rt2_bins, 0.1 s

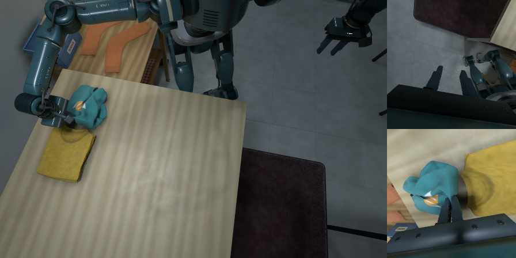R 212 -697 90, -18 12 -98, 83 -52 -21, 4. L 382 308 288, 0 0 -100, -46 -89 0, 42. Base. Camera 688 -368 884, -30 15 -94, 36 93 4

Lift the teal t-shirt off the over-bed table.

0 128 128 125 128 128 128 255 128 128 128 128 128 128 159 128 128 128
